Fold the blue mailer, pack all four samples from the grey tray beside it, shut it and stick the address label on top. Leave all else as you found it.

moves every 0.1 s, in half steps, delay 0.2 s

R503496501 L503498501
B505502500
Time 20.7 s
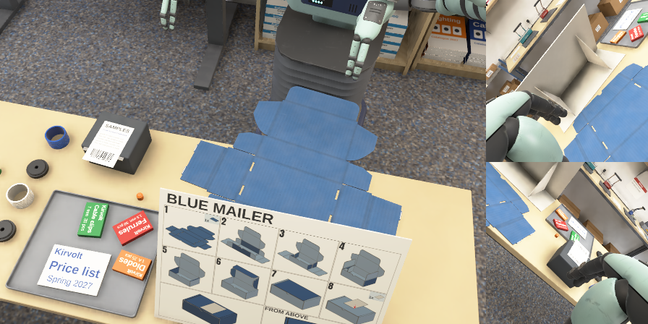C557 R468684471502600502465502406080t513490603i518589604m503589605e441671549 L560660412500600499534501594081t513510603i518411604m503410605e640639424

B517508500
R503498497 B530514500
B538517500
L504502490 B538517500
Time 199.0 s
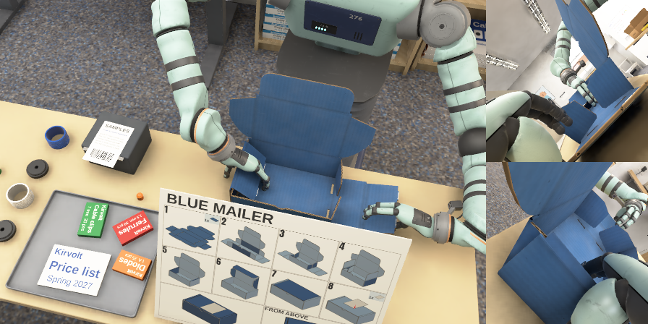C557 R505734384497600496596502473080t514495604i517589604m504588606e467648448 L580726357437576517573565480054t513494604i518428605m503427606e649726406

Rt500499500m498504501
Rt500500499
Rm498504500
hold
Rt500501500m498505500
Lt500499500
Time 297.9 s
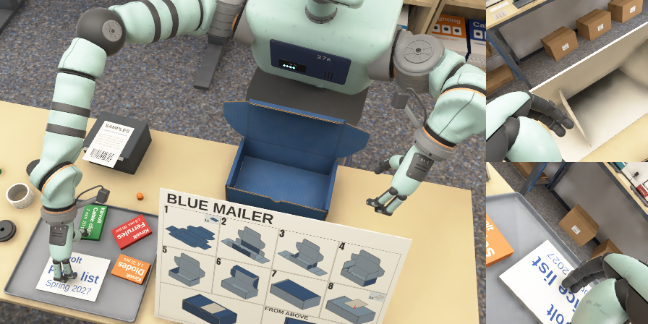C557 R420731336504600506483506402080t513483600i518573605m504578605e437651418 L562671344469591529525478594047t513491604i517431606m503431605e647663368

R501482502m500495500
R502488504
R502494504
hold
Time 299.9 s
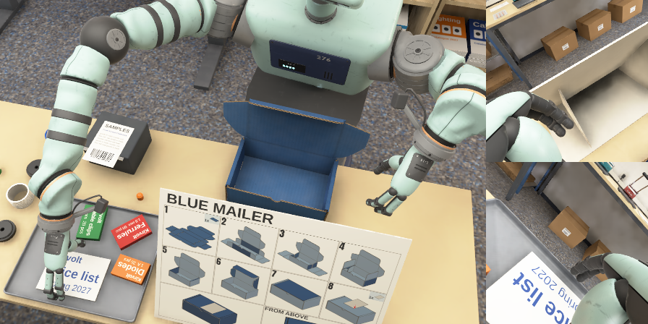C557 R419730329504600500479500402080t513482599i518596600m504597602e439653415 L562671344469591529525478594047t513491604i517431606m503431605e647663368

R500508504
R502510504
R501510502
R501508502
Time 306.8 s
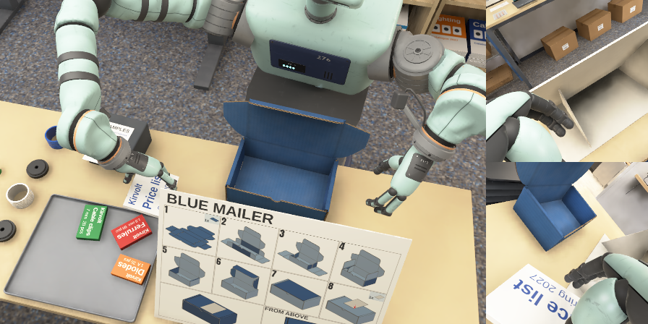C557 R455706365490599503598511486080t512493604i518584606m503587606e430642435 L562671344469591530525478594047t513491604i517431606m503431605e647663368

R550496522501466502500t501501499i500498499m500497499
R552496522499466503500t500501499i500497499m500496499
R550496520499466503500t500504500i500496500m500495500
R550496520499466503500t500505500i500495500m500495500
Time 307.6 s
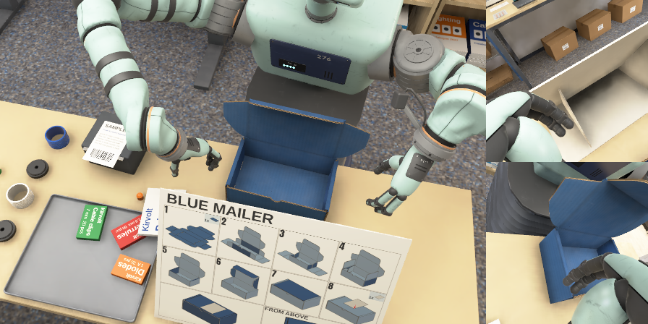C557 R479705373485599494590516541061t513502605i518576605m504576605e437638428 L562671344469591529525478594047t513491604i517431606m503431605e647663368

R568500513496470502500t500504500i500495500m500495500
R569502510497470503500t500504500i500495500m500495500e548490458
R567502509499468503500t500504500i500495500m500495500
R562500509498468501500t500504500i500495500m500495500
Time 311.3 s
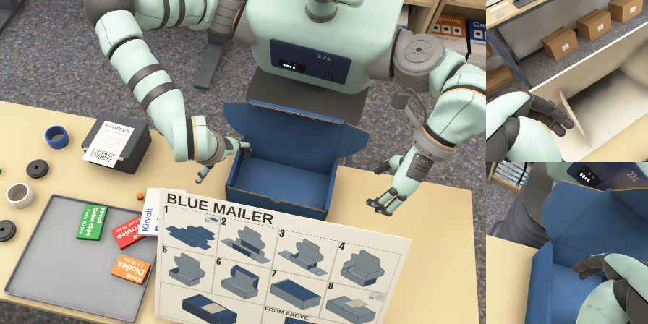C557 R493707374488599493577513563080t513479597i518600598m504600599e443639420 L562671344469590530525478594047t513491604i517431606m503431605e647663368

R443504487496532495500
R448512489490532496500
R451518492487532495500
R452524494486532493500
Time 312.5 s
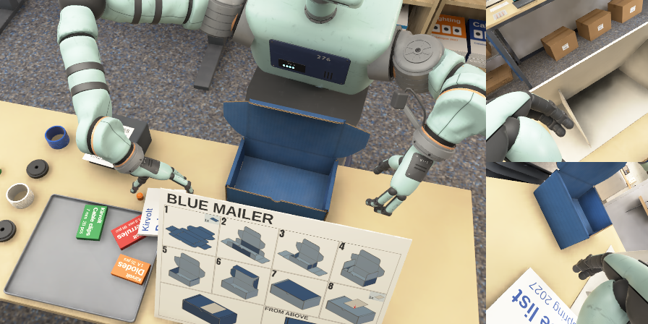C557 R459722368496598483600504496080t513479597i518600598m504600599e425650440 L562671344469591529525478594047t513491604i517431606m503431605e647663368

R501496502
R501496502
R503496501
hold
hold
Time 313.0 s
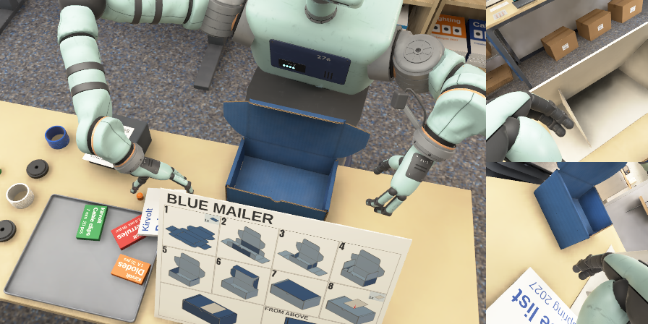C557 R459722368496598482600504496080t513479597i518600598m504600599e425650440 L562671344469591530525478594047t513491604i517431606m503431605e647663368

hold
R502510504
R502524504
R500526504
R500524504501502502500
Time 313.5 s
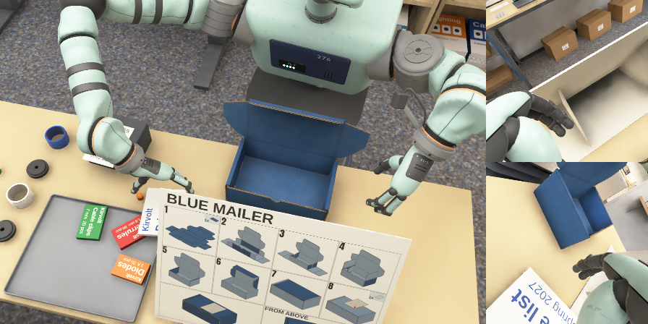C557 R459723368496598482600504496080t513479597i518600598m504600599e425650440 L562671344469591529525478594047t513491604i517431606m503431605e647663368

R501520502
R501518502
R501516502
R502514499
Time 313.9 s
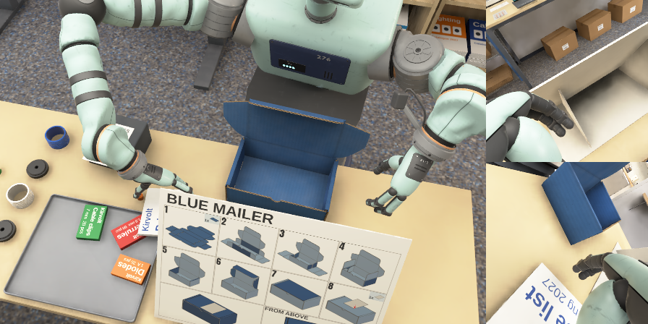C557 R459729368495598483600505495080t513479597i518600598m504600599e424653438 L562671344469591529525478594047t513491604i517431606m503431605e647663368

R499512498
R498510496
R499504498
hold
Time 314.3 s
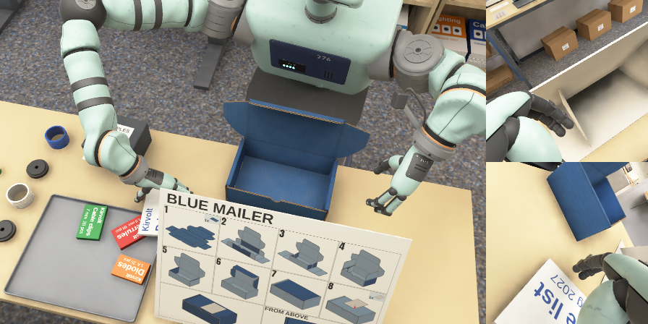C557 R459732367495598483600505495080t513479597i518600598m504600599e424654437 L562671344469591529525478594047t513491604i517431606m503431605e647663368

hold
Rt500502502i500496503m500498502
Rt500504503i500494504m500495503
Rt500504502i500492504m500495503
Rt500504501i500491504m500495503
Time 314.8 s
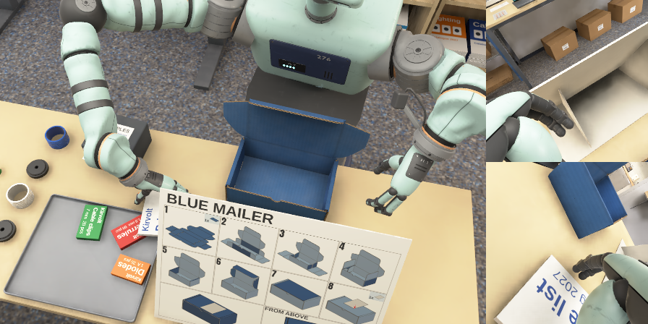C557 R459733367495598483600505495080t513479598i518600598m504600599e425655436 L562671344469591529525478594047t513491604i517431606m503431605e647663368

Rt500502501i500493503m500495503
Rt500501501m500495503
Rt500501501i500497501m500495502
Rt500504502i500498501m500495501
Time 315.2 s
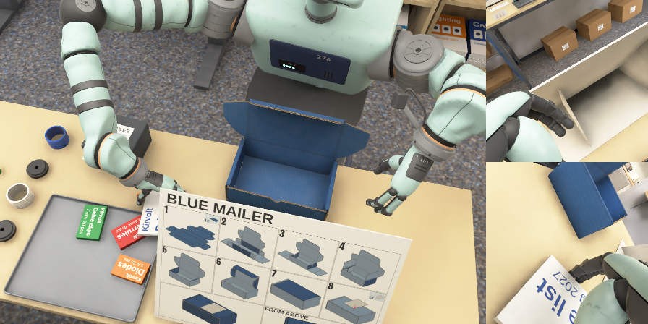C557 R459733367495598483600505495080t513484600i518590604m504594603e425655436 L562671344469591530525478594047t513491604i517431606m503431605e647663368

Rt500506503m500495501
Rt500503501i500501500m500495500
Rt501500500i500502499m499500500
Rt500506502i500498501m500499500
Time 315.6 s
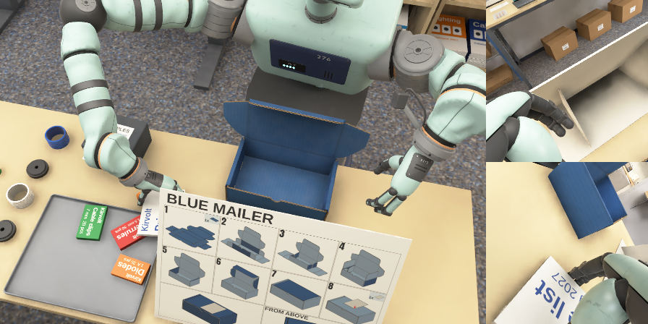C557 R459733367495598483600505495080t512486602i518588604m504587605e425655436 L562671344469591529525478594047t513491604i517431606m503431605e647663368

Rt500511503i500494502m500498500
Rt500514504i500493502m500496501
hold
Rt500512503
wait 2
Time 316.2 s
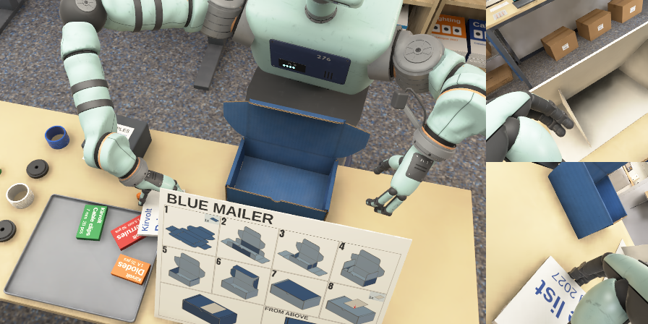C557 R459733367495598483600505495080t512488602i518588605m504587606e425655436 L562671344469591529525478594047t513491604i517431606m503431605e647663368

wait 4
R500500500499500498500t500506502i500497501m500498500
R500502500498498496500t500500501i500499500m500499500
R500502500500498494500t500499500i500501500m500501500
R498502501500500494500i500502500m500502500
R498502501500500494500t501500500i500502499m500503499
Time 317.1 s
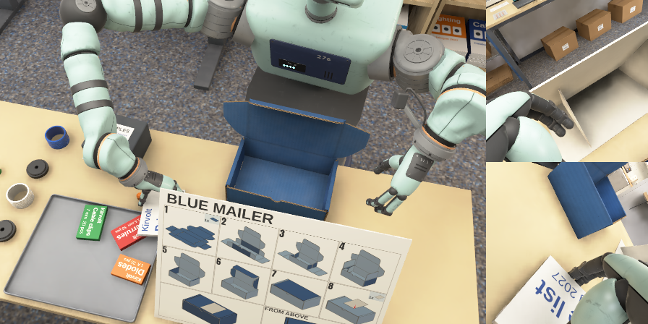C557 R459733367496598482600503496080t512486602i518588604m504587605e424655436 L562671344469591529525478594047t513491604i517431606m503431605e647663368

Rt500499500i500502499m500503499
R500500500499498498500t500495496i500507495m500508495
Rt499493495i500513492m500509495
Rt500496497i500508494m500506497
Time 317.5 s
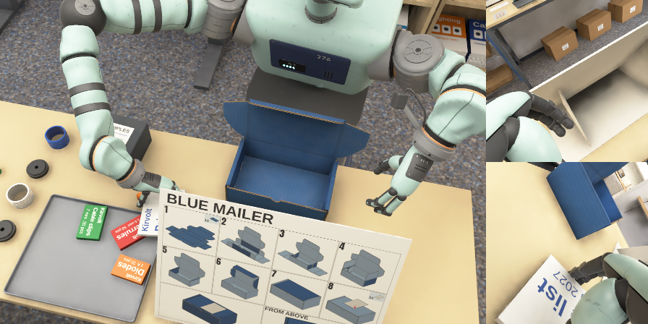C557 R459734366500598482600499496080t513483601i518590604m504590605e424657436 L562671344469591530525478594047t513491604i517431606m503431605e647663368

Rt501500500i500502499m500502499
Rt501502501i500496503m500497502
Rt500505502i500495503m500495503
Rt500505503i500493504m500495503
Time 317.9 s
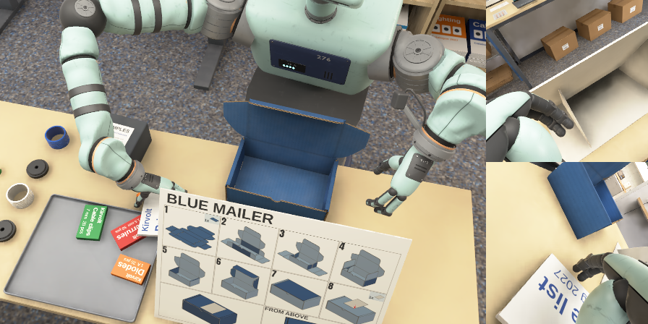C557 R459735366500598482600499497080t512479598i518600598m503598601e424657436 L562671344469591530525478594047t513491604i517431606m503431605e647663368

R501496502t500504502i500494504m500495503
Ri500495503m500495502
Rt500502501i500494503m500494501
Rt500502501i500494502m500495500
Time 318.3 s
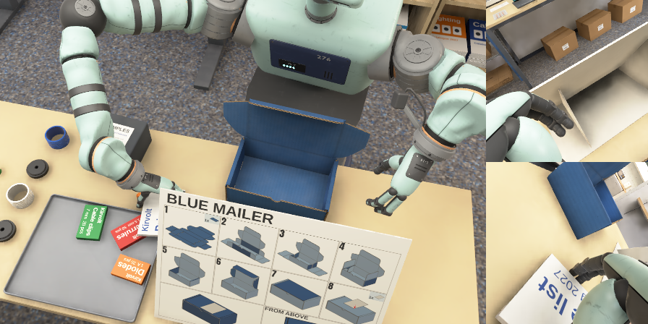C557 R459734366500598482600499497080t513484601i518593602m503592604e424657436 L562671344469591529525478594047t513491604i517431606m503431605e647663368

Rt500504502i500499500m500495500
Rt500501500m500494500
Rt500503501m500499500
Rt500507502i500497501m500497501
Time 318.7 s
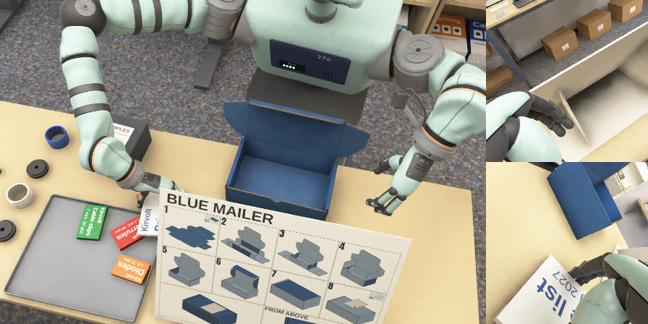C557 R459734366500598482600499497080t513485601i518588604m504587605e424657436 L562671344469591529525478594047t513491604i517431606m503431605e647663368

Rt500512503i500494502m500496501
Ri500494502m500494501
Ri500493502
Rt499507502m500492501
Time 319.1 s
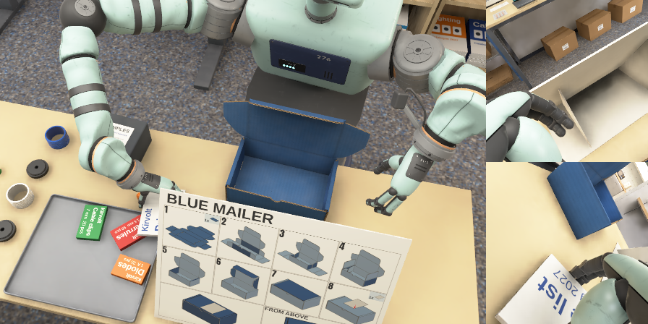C557 R459734366500598482600499497080t513489602i518589604m503588605e424657436 L562671344469591529525478594047t513491604i517431606m503431605e647663368

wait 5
R499494503
R499490503
R501488502
R502484504
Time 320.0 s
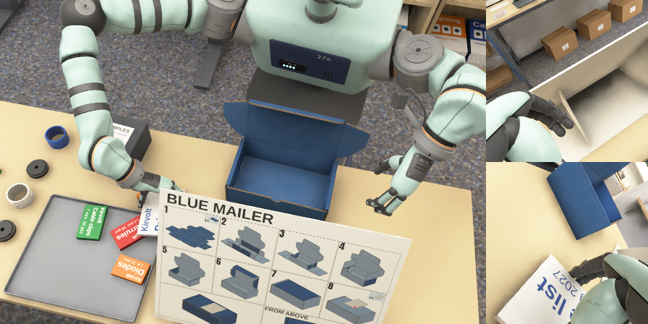C557 R459734366500598482600499497080t513488602i518588604m503587605e424657436 L562671344469591530525478594047t513491604i517431606m503431605e647663368

R504482505
R504482505
R503482503
R503480503
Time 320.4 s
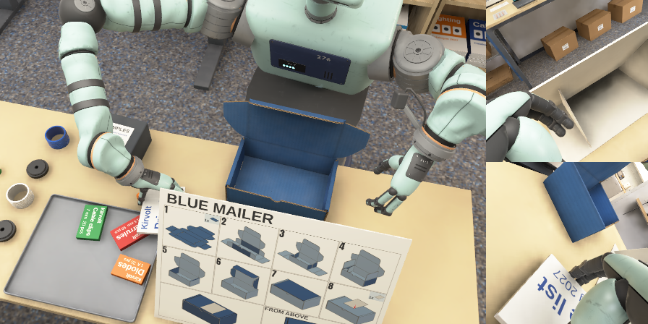C557 R459731367500598482600499497080t513488602i518588604m503587605e424656437 L562671344469591529525478594047t513491604i517431606m503431605e647663368

R504478505
R504478505
R502484504
hold
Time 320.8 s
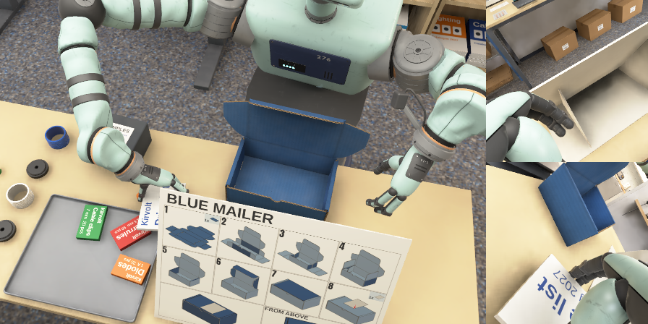C557 R460727367500598482600499496080t513488602i518588604m503587605e424654439 L562671344469591530525478594047t513491604i517431606m503431605e647663368

hold
Rt498508501m500494500
R503494503
R507482506503496501500
R511470511503492503500i500492502m501492500
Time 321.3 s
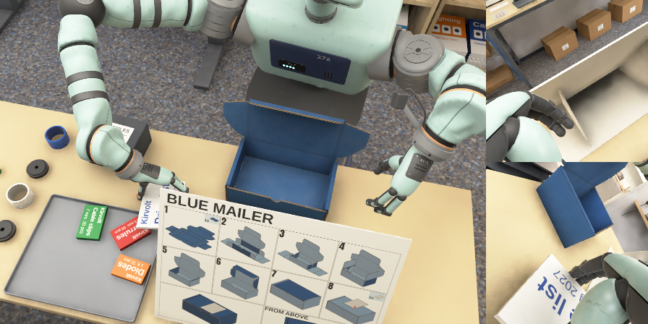C557 R460726367500598482600499497080t513488602i518589604m503587605e424654439 L562671344469591530525478594047t513491604i517431606m503431605e647663368

R514466514504490505500
R516466513507488506500
R520470511507488506500e515478485
R521472509506490504500
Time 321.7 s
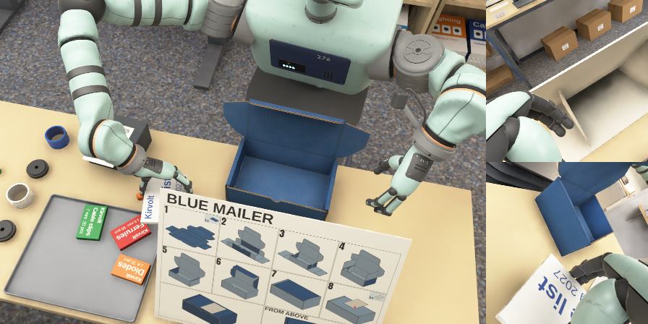C557 R462721369499599484600501502080t512489602i518588604m504587605e425651439 L562671344469591529525478594047t513491604i517431606m503431605e647663368

R522474510504488505500
R522476512504486505500
R523480514504484505500t500506502i499493502m499493501
R526480511502480504500
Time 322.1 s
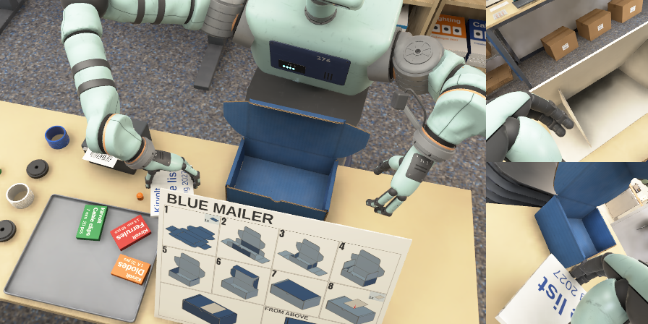C557 R466716371496599488599505511080t512489602i518588604m504587605e427647437 L562671344469591530525477594047t513491604i517431606m503431605e647663368

R528482510502478504500
R527484513502478504500
R529484512502478504500
R532484510503478503500
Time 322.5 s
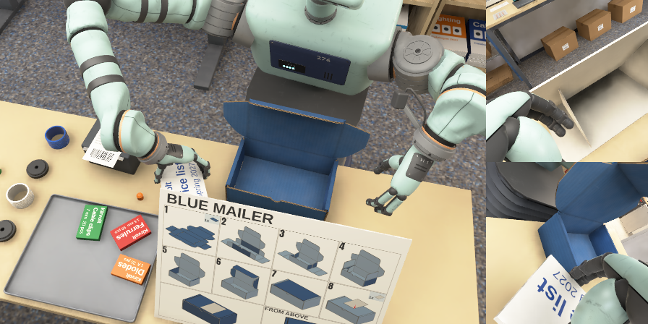C557 R471712373495599490597508525080t512487602i517587605m503586605e430644435 L562671344469591529525478594047t513491604i517431606m503431605e647663368

R534486510503478503500
R536486509502478504500
R537488511502478504500
R537490511502478504500
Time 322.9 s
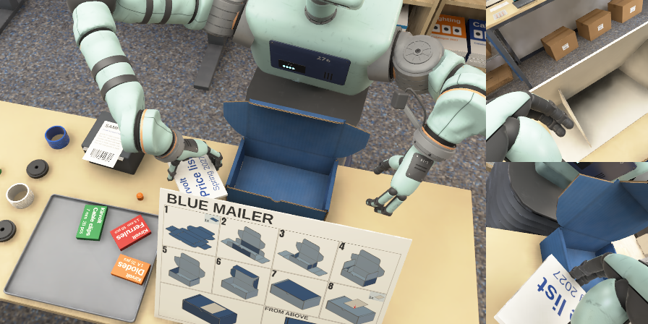C557 R478709374494599491591510541080t513487602i517588604m503587605e433642430 L562671344469591529525478594047t513491604i517431606m503431605e647663368

R536492509502478504500
R536496509500480504500
R539498510499480503500
R541498509501478502500
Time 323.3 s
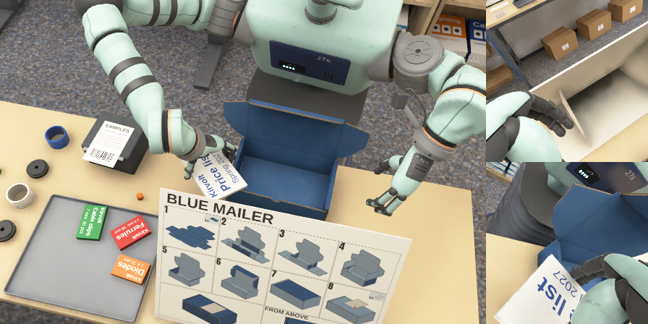C557 R487708375492599491582512556080t513487602i517588604m503587605e438640425 L562671344469591529525478594047t513491604i517431606m503431605e647663368

R542498508501478502500e534492468
R544500508498478501500
R547500509498478501500
R547500509501478502500
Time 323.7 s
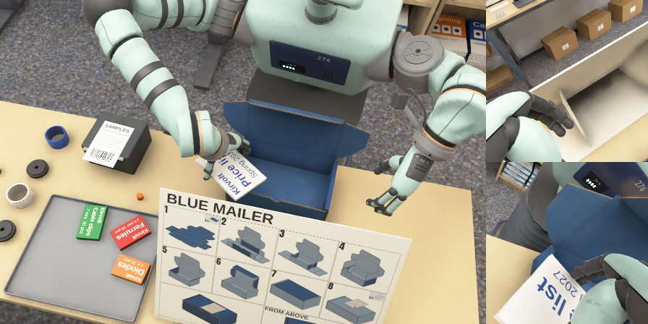C557 R496708376491599490571514569080t513487602i517588604m503587605e445638419 L562671344469591530525478594047t513491604i517431606m503431605e647663368

R544498508500478500500
R542498506498478501500
R542500506498478501500
R540500507499478503500
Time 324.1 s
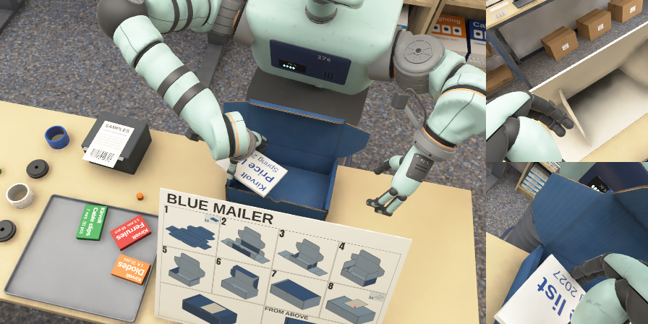C557 R506708377492599488559515580080t513487602i517588604m503587605e452637413 L562671344469591530525478594047t513491604i517431606m503431605e647663368

R533500506501478502500
R528500504500478500500
R524504505500482500500t498507501
R521512504500486500500
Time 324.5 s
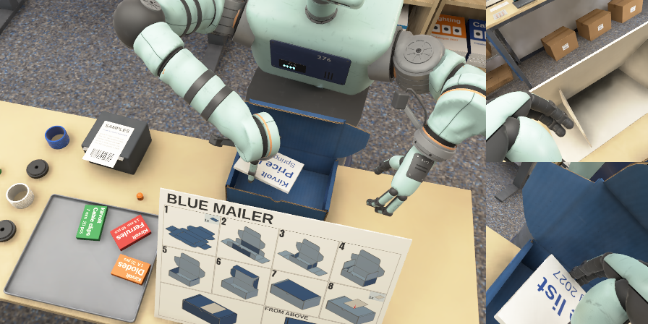C557 R516709378492599486544516589080t513487602i517588604m503587605e460637408 L562671344469591529525478594047t513491604i517431606m503431605e647663368

R517520504501488497500
R512524504501490497500
R505516502500494500500
hold
